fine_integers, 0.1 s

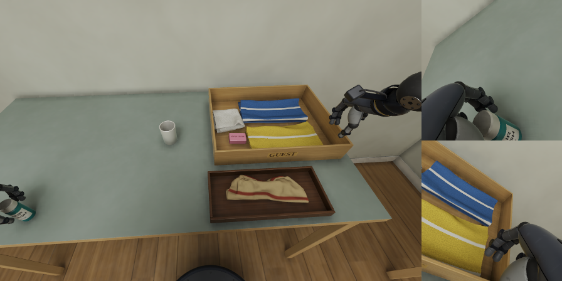R 518 -387 194, 0 1 -100, 99 -12 0, 40, tips 15 20 124, 24 74 125, 7 75 125, -10 40 66, -21 39 59. L 322 566 59, 0 0 -100, -95 -32 0, 49, tips 15 -16 124, 24 -80 126, 6 -79 125, -10 -40 66, -21 -39 59. Base. Head 0 49. Camera 128 0 577, 66 0 -75, 0 -100 0
51781,-38678,19377,-23411,-20850,-22,3979,1504,1957,12415,2361,7417,12535,667,7456,12499,-972,4021,6606,-2147,3935,5931,32213,56588,5927,-25455,18359,-55,4889,1504,-1593,12440,2371,-8020,12556,621,-7945,12516,-970,-3997,6594,-2146,-3908,5945,0,0,0,-6,8500

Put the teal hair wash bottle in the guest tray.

51793,-38710,19360,-23410,-20846,-23,4017,1520,2025,12418,2361,7372,12536,635,7445,12581,-975,4012,6560,-2116,3872,5897,32214,56595,5923,-25458,18357,-53,3888,1545,-2110,12397,2372,-7778,12505,622,-7717,12477,-1020,-4047,6494,-2147,-3948,5931,0,0,3,-2,8499
